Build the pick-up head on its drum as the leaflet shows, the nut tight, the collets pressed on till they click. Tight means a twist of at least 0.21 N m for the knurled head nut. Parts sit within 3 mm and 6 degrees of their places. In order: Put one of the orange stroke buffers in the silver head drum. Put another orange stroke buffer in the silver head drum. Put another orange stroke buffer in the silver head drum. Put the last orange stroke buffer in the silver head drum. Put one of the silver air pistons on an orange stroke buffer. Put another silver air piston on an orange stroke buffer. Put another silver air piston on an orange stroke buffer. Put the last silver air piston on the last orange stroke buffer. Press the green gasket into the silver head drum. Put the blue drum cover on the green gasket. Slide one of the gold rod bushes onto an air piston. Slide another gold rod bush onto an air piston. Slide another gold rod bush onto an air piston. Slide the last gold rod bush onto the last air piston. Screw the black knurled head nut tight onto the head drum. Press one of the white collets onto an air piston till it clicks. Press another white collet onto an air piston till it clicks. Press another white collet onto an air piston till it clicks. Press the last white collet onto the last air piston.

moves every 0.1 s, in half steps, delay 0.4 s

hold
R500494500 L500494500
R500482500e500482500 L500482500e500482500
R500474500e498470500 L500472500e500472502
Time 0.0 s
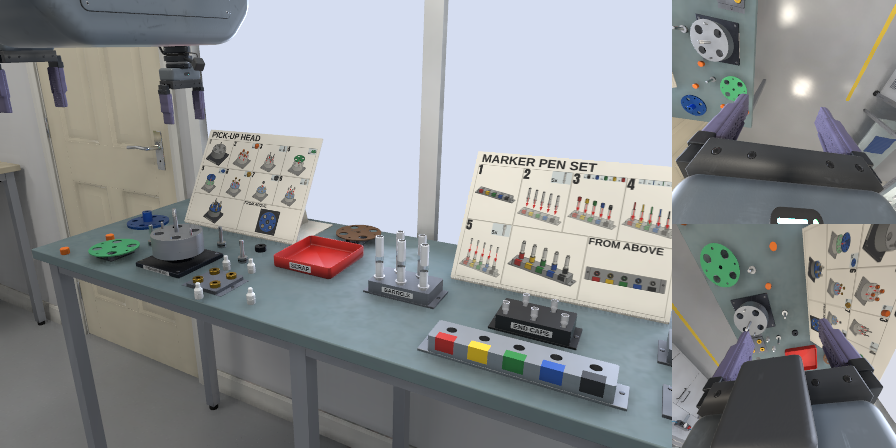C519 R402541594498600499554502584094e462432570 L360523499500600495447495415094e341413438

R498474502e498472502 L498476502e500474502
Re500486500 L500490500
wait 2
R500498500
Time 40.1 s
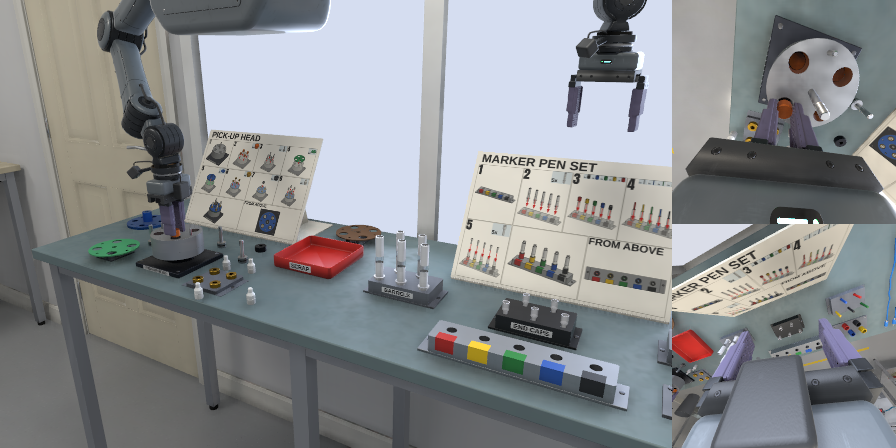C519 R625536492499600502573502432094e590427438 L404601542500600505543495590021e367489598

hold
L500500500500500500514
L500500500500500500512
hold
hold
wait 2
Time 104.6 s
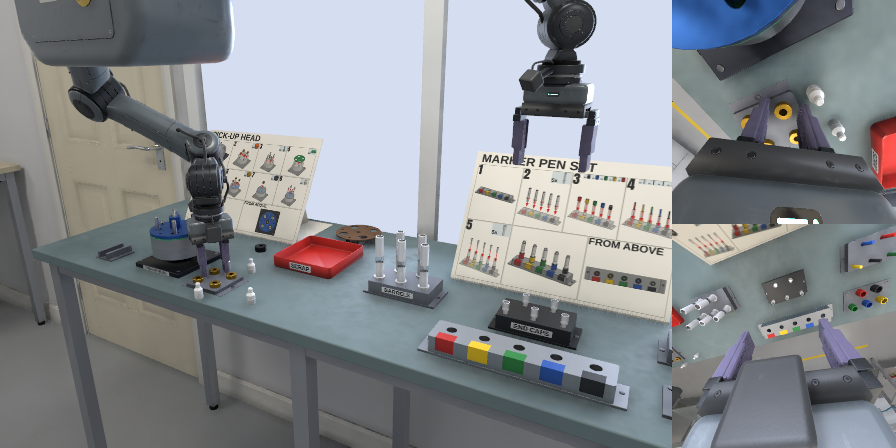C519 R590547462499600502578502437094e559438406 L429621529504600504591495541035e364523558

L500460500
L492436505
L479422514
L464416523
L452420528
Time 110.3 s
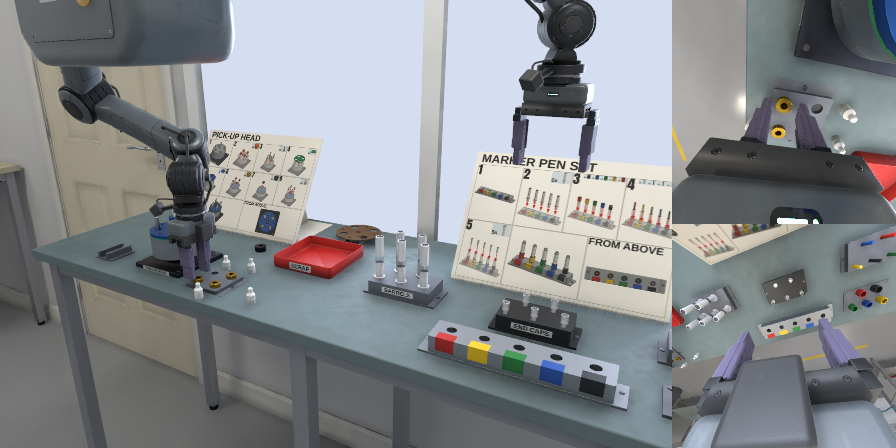C519 R590547462499600502578502437094e559438406 L421617518500600505552495585035e360523555

L502506498
L500502500
hold
hold
L502500500500498500465
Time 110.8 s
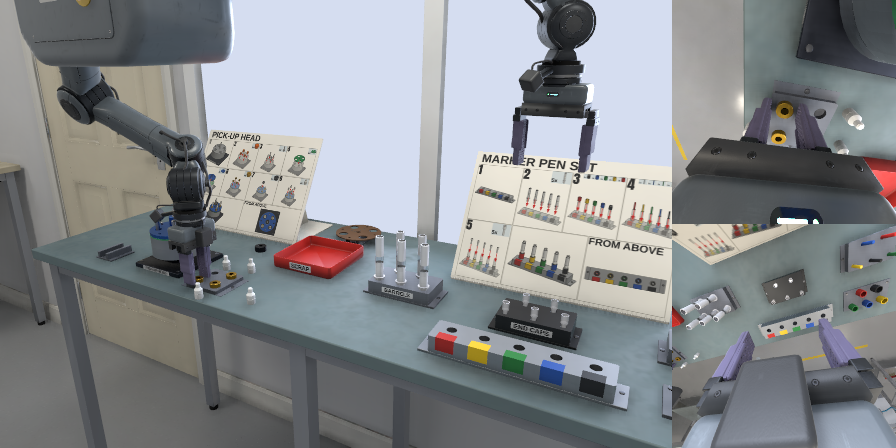C519 R590547462499600502578502437094e559438406 L421620518501600505552496585035e359524555

hold
hold
hold
hold
hold
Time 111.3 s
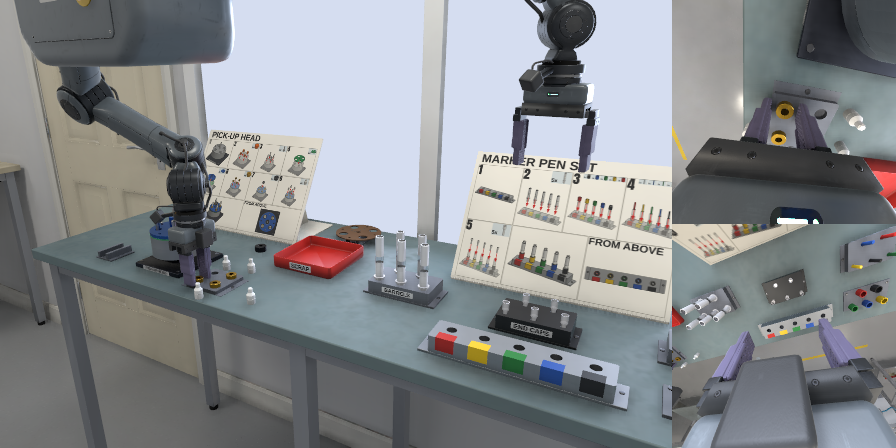C519 R590547462499600502578502437094e559438406 L421621518501600505552496585035e359524555

L500496500
L500474500
L500450504
L495432518500490502500
L491424533500480502500
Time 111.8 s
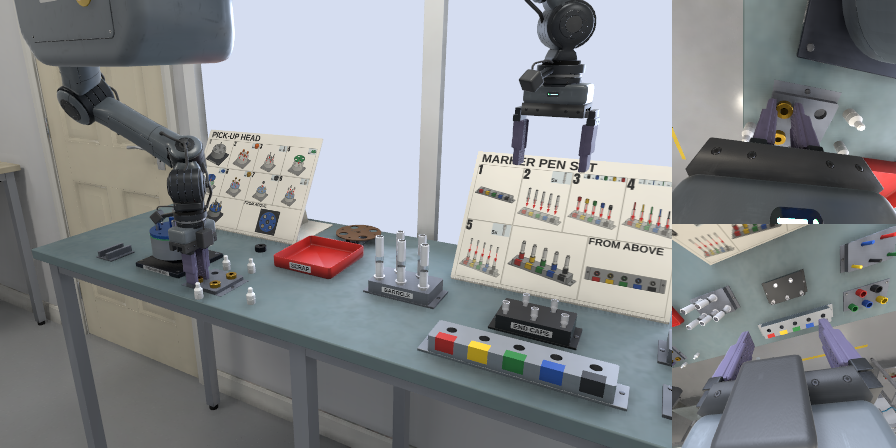C519 R590547462499600502578502437094e559438406 L421621518501600505552496586023e359524555

L488426551500476502500e490460531
L483434565500474502500e490436547
L482440573500472502500e486422551
L480446575500472500500e473426536
L478452575500474500500
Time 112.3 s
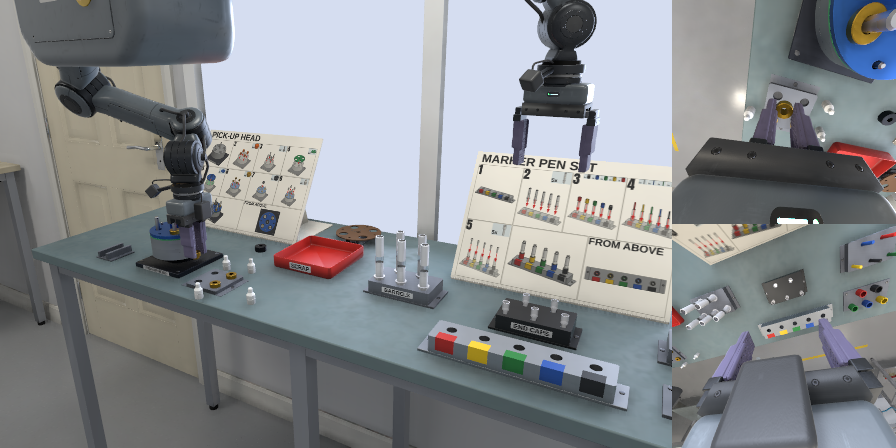C519 R590546462499600502578502437094e559438406 L420604523500600505543496590023e357520558

L476458576500474500500
L480470573500476500500
L485484565500480500500
L491502541500486500500
L496516520502492500500
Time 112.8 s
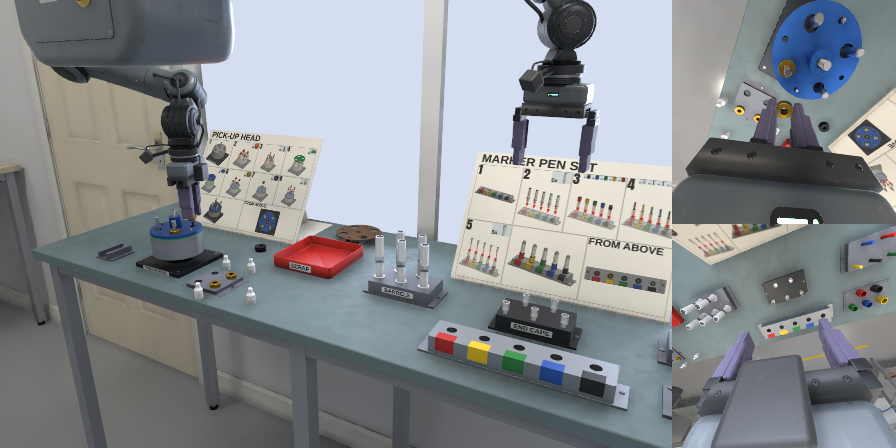C519 R590547462499600502578502437094e559438406 L414589542499600505519496598022e350501568

L500516506
L500508502500500500500
hold
hold
hold
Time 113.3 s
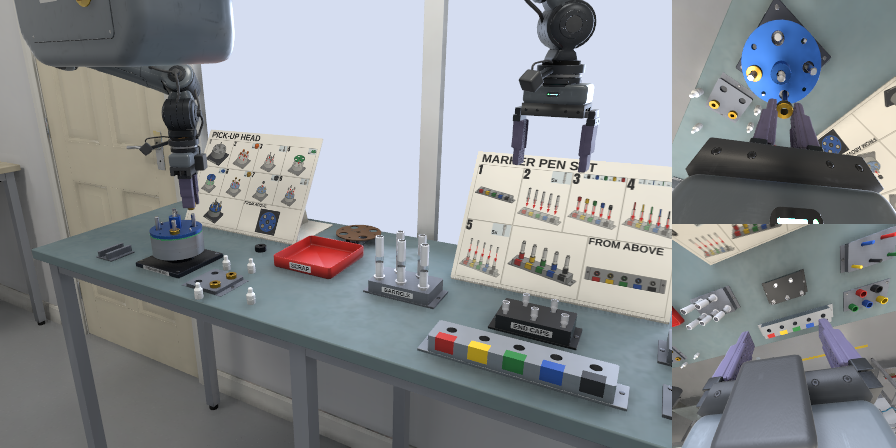C519 R590547462499600502578502437094e559438406 L411588554498600505505495600022e344494568

L500514500
L500528500
L500542498
L500548498
L500540498
L500526500
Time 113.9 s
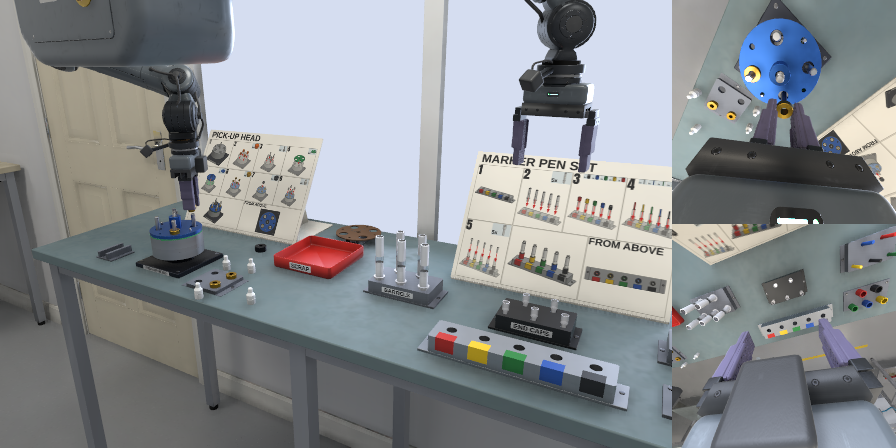C519 R590547462499600502578502437094e559438406 L411590555498600505505495600022e344495567

L500512500
hold
hold
L500504500500500500514
hold
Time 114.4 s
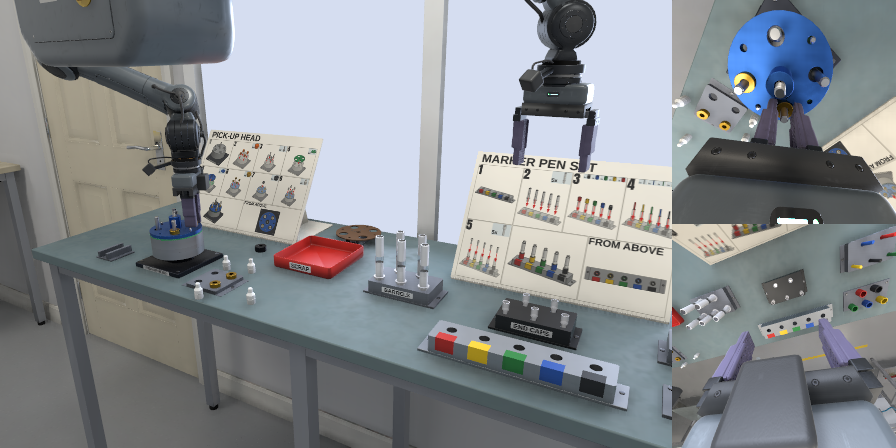C519 R590546462499600502578502437094e559438406 L411600554498600505505495600021e345500566

hold
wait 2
L500500500
L500486500
L500462498500502500500
L509446493500504500500
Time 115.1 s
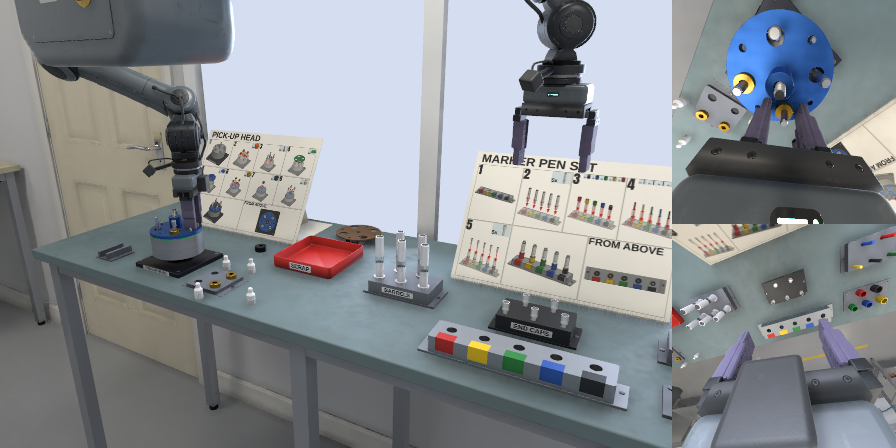C519 R590547462499600502578502437094e559438406 L411601554498600505505495600035e346500566

L518442479500506500500
L533460460500508500500e537504517
L546492445500508502500e566518523
L555522438500508502500e586528523
L555542436500508500500e588542509
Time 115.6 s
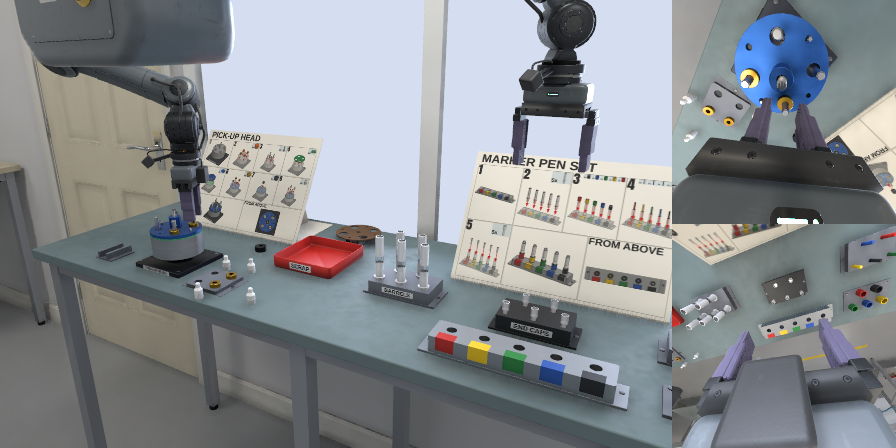C519 R590547462499600502578502437094e559438406 L412593554498600505507495600035e345498567

L551554438500510500500e577554494
L549562440498510500500e570558481
L546564445500508500500e560554477
L540564451500508500500e552548474
L531558458500508500500
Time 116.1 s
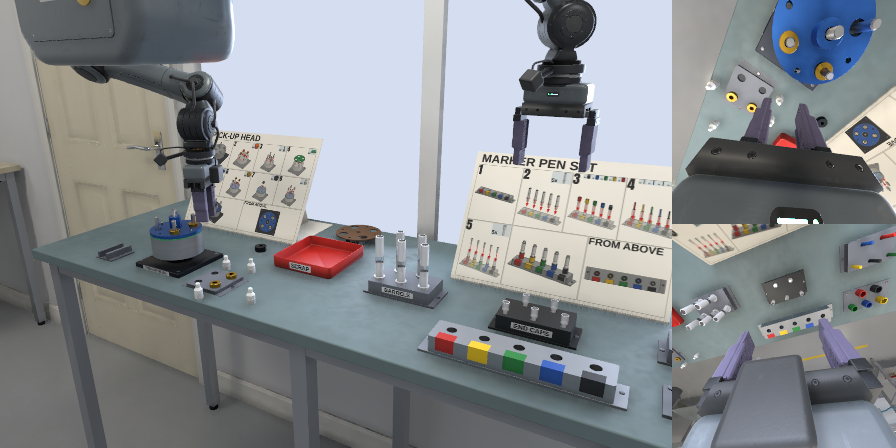C519 R590547462499600502578502437094e559438406 L424593540498600505514495599035e363503571

L526550470500506498500
L518538479500504498500e512530477
L509526489500502500500
L504516494
hold
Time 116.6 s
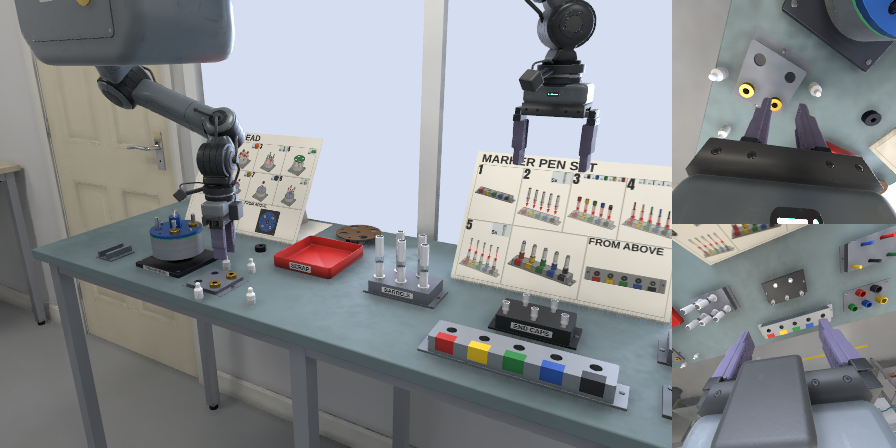C519 R590546462499600502578502437094e559438406 L436610525498600505522496597035e379518565

hold
hold
L500508498500502500500
L498518498
L498518498
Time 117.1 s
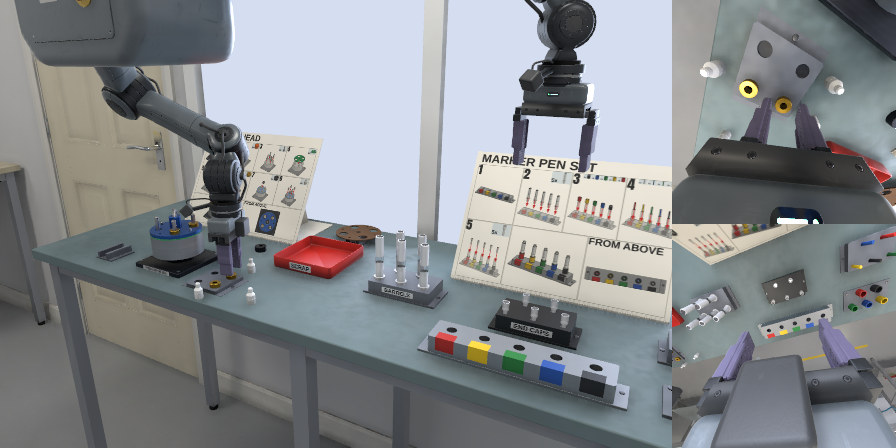C519 R590546462499600502578502437094e559438406 L439617522498600505524496597035e381522562

L500514498
hold
L500502500
hold
hold
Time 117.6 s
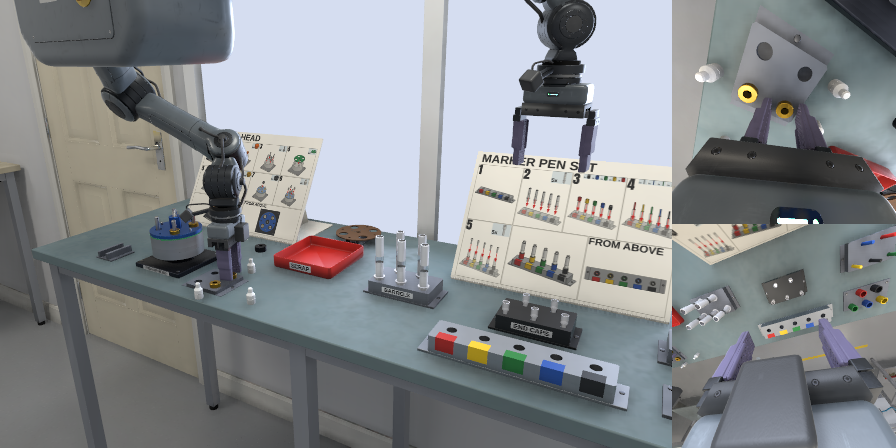C519 R590547462499600502578502437094e559438406 L439620522498600505525496597035e381523561

L500500500500500500465
hold
hold
hold
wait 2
L500496500
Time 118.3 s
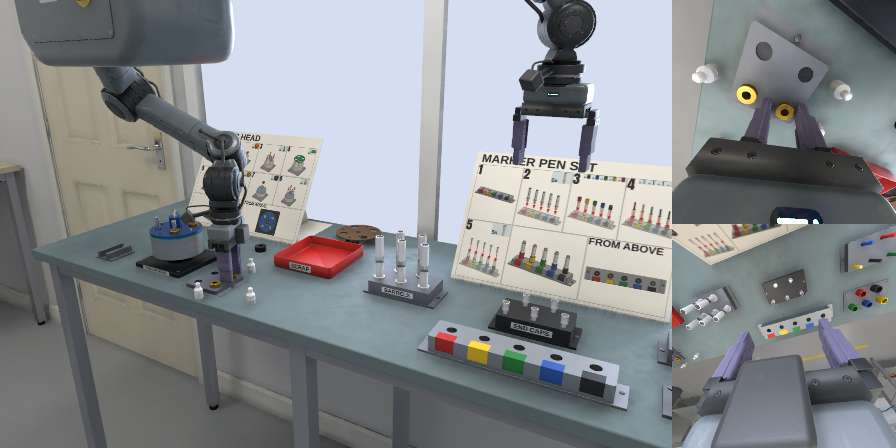C519 R590547462499600502578502437094e559438406 L439621522498600505525496597035e381523560

L500472500
L496444504
L479428514500496500500
L460422525500492500500
L441426534500492500500e443446532
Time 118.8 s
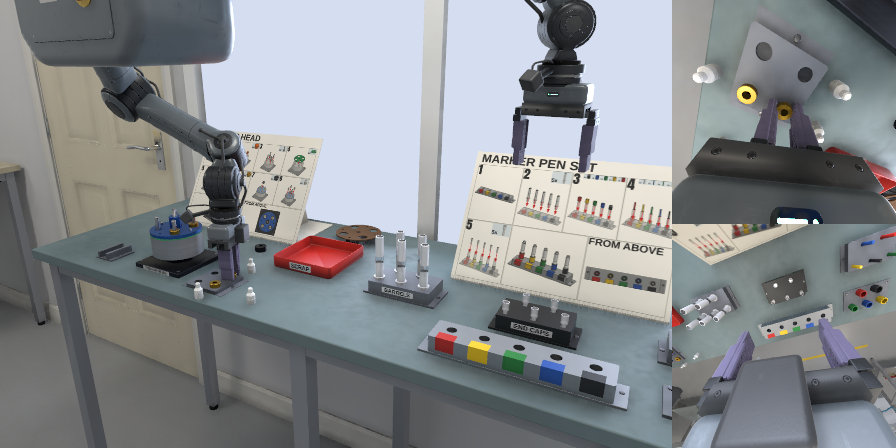C519 R590547462499600502578502437094e559438406 L439620522498600505525495597021e381523561

L430434543500492502500e437428539
L424440546500490502500e425424532
L422444548500490500500e411428515
L420450548500492500500e400428500
L418456548500492500500
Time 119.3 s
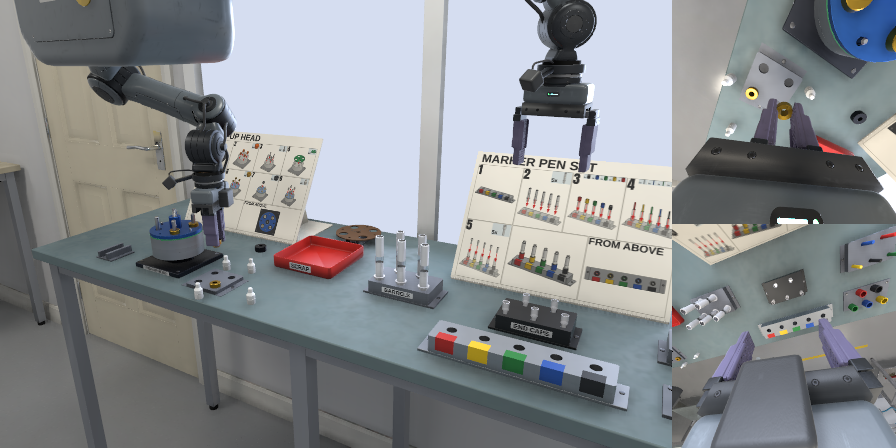C519 R590546462499600502578502437094e559438406 L429600528499600505520495598021e372514567

L418462548500490500500
L416472546500490500500
L422490544500492500500
L437510537500494500500
L462524523500496500500
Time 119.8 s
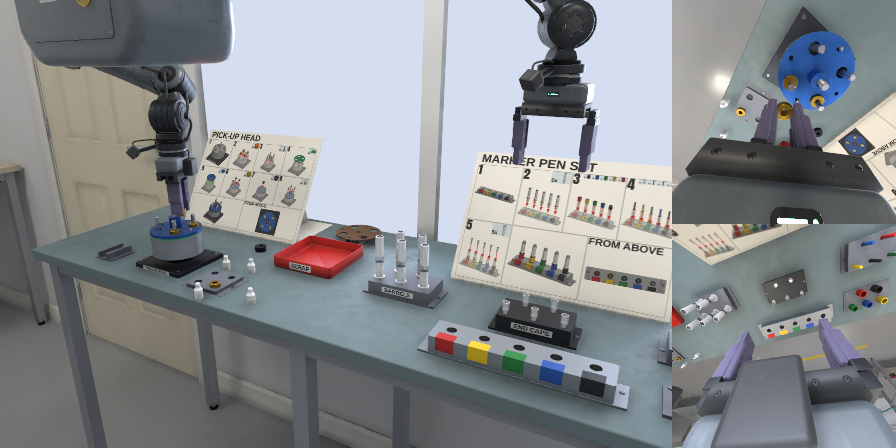C519 R590546462499600502578502437094e559438406 L407586541499600505511495599021e347494570

L485528511500498500500
L498520502
L500510500
hold
hold
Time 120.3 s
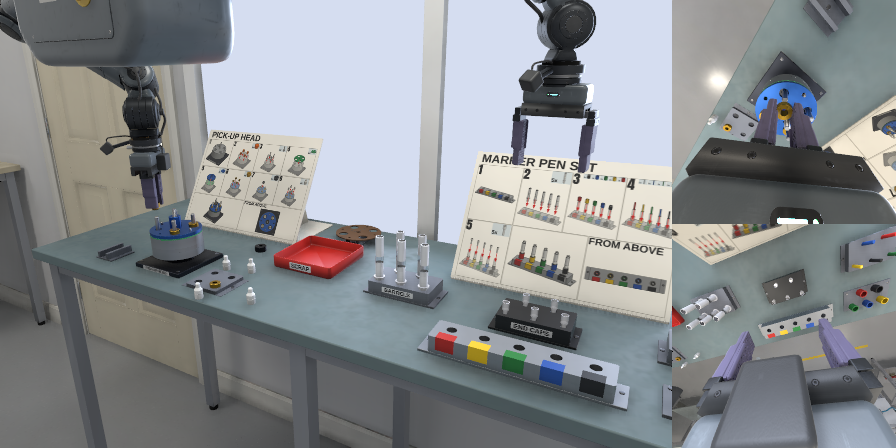C519 R590547462499600502578502437094e559438406 L390587550498600505505495600021e328479561

hold
L500512500
L498526500
L500538500500498500500
L500544500
L500540500
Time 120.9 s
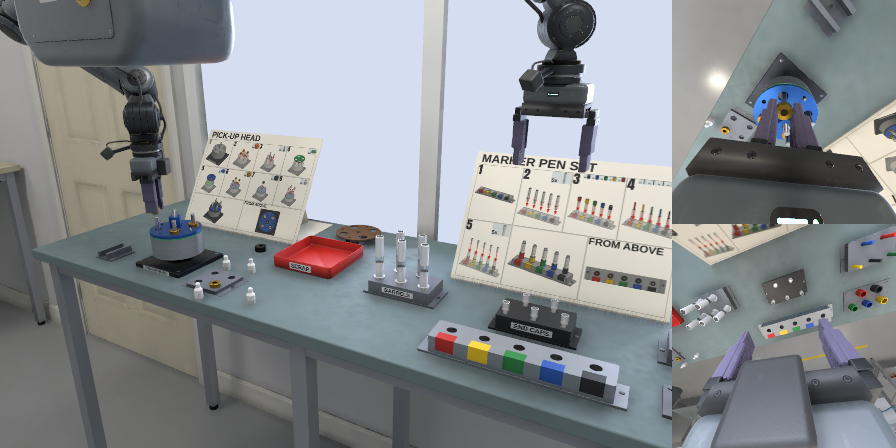C519 R590547462499600502578502437094e559438406 L390589550498600505505495600021e329480561

L500528500
L500512500
L500502500
hold
hold
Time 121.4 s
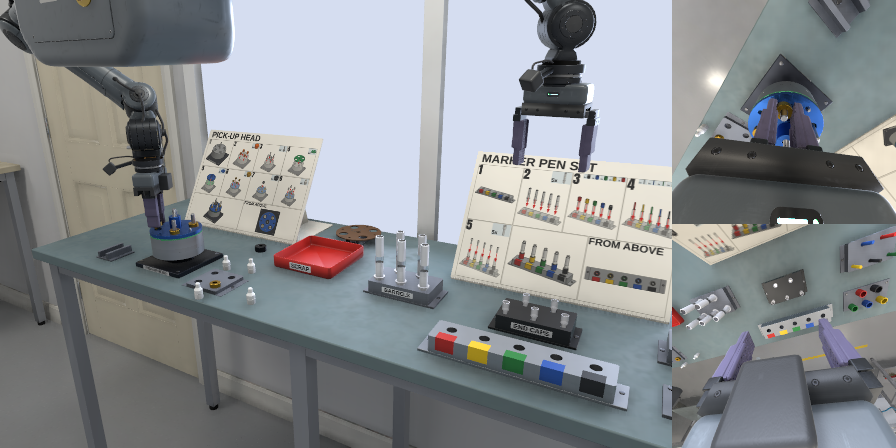C519 R590547462499600502578502437094e559438406 L390599550498600505504495600021e331485562

L500500500500500500515
hold
hold
hold
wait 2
L500484500500502500500
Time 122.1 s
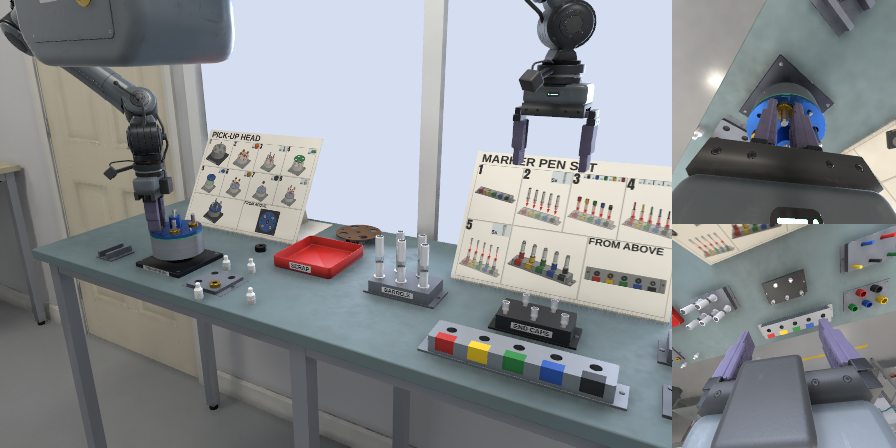C519 R590547462499600502578502437094e559438406 L390600550498600505504495600021e332486562

L500458500500504500500
L508434495500508500500
L521422482500514500500
L541436465500520502500
L558466446500522502500
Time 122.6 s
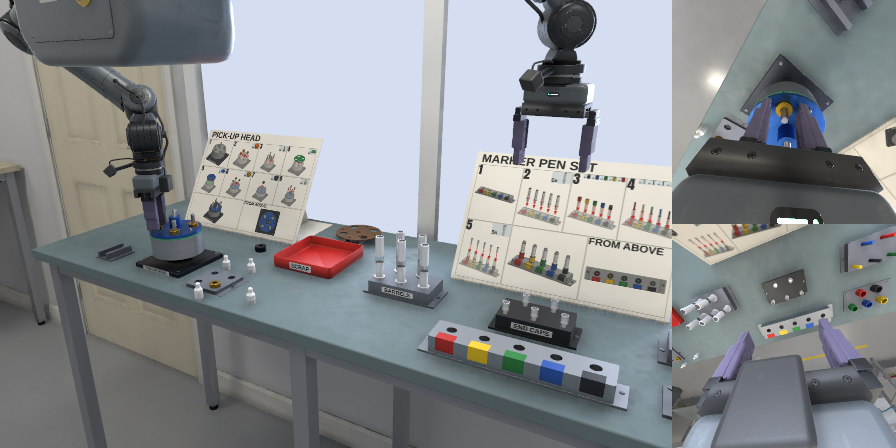C519 R590546462499600502578502437094e559438406 L390598550498600505506495600036e331485562

L571496433500522500500
L574516430500524500500
L572532429500524500500e612580525
L572546431498524500500e623566520
L567554437500522500500e627550516
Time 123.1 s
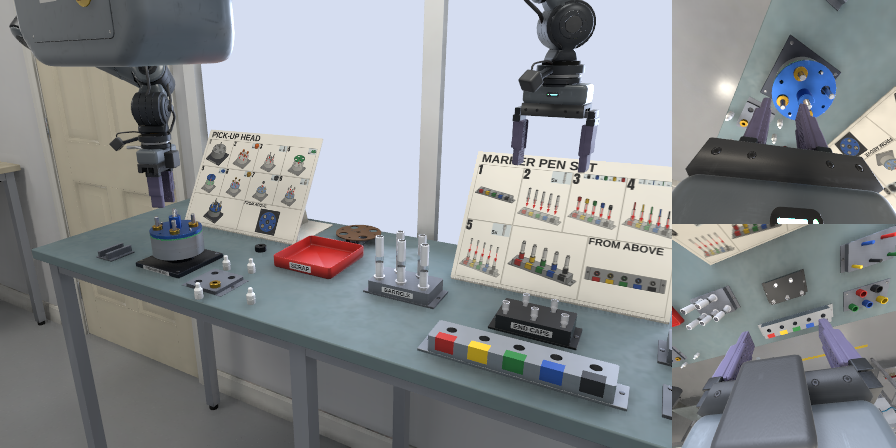C519 R590547462499600502578502437094e559438406 L401583541499600505521495598036e335486565

L561560441500522500500e617550497
L557566444500522500500
L548570448500522500500
L539568457500520500500
L528564472500516500500
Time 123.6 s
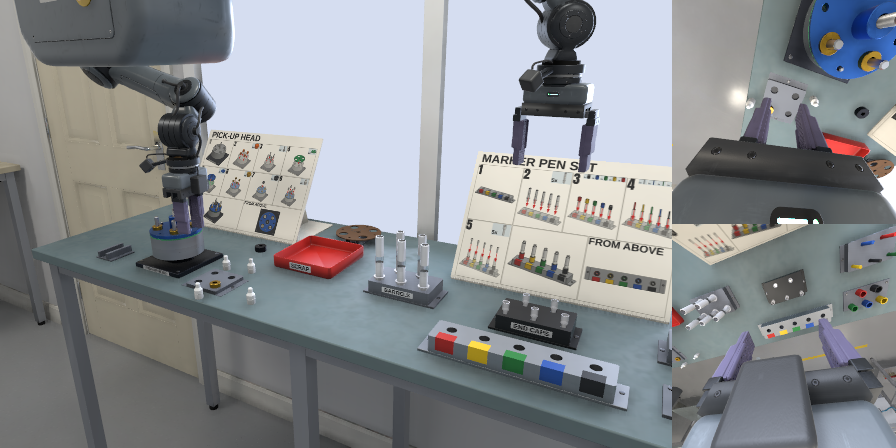C519 R590547462499600502578502437094e559438406 L420594522500600505542495590036e366505572

L515552485500512500500e506528478
L504536494500508500500e495518486
L500520498e496506496
L502506500500502498500
hold
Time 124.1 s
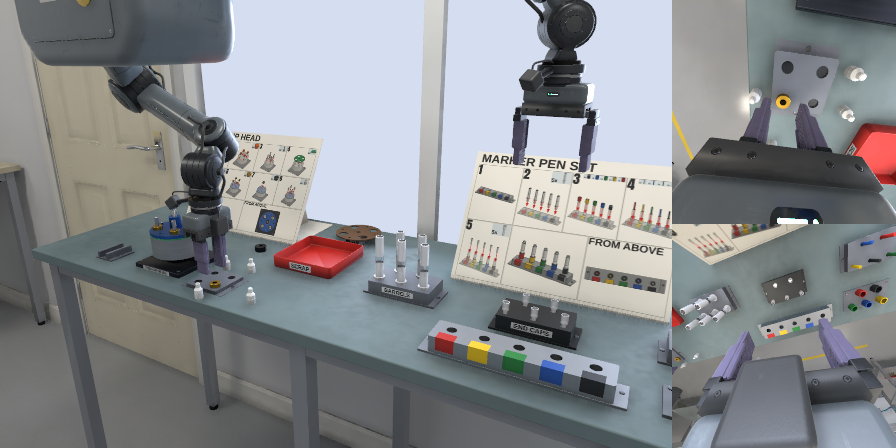C519 R590546462499600502578502437094e559438406 L432613511500600505558495581036e384519565

hold
hold
L500510502
L500520502498498500500
L500520500
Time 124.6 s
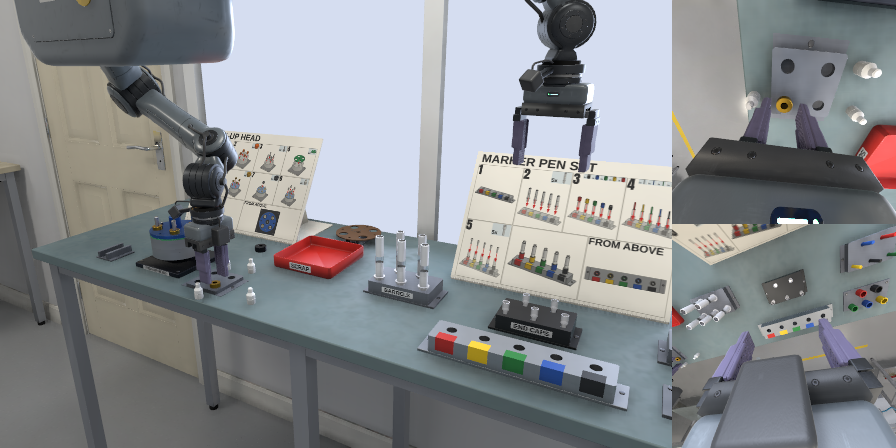C519 R590547462499600502578502437094e559438406 L432616511501600506561495579036e384521563

L500514500
hold
hold
hold
L500500500500500500464
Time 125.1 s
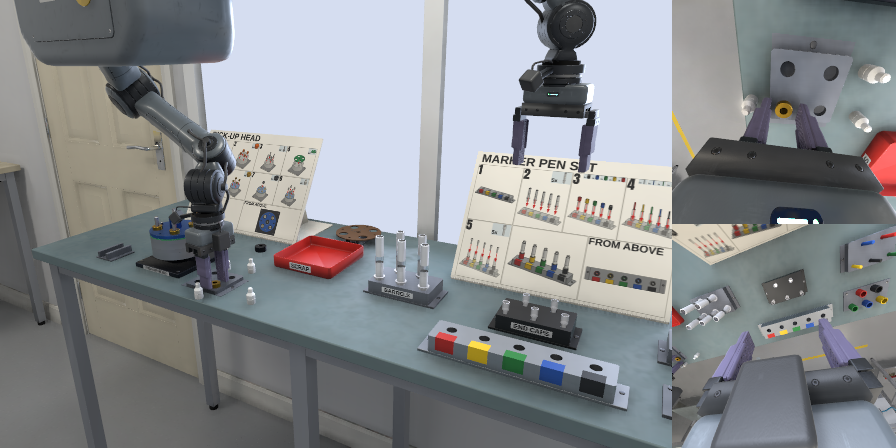C519 R590547462499600502578502437094e559438406 L432620511501600505560496580036e383522562

hold
hold
hold
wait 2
L500486500
L500460500
